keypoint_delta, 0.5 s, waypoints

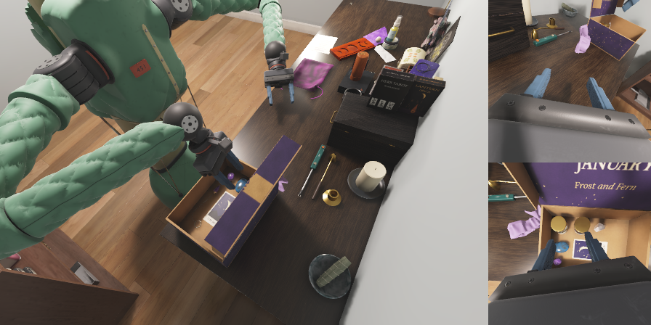R -83 570 329, 45 87 -21, -33 -5 -94, 56. L 80 648 695, 5 37 -93, -100 0 -5, 70. Camera 723, -8 83 54, 100 10 0

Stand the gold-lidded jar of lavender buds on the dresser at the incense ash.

R474527442514485532542492525 L500500500
